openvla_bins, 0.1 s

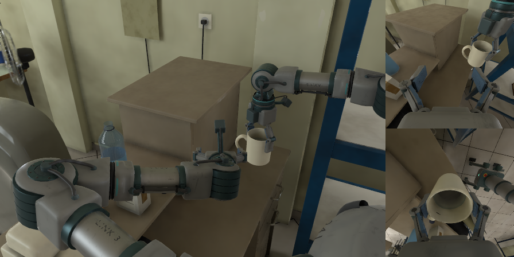R 209 45 990, 2 86 51, 50 44 -75, 78. L 71 62 842, 5 -19 98, 100 1 -5, 96. Base. Camera 901, -1 -86 -51

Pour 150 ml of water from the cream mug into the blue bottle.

127 116 118 128 128 128 181 128 128 128 128 128 128 255 128 128 128
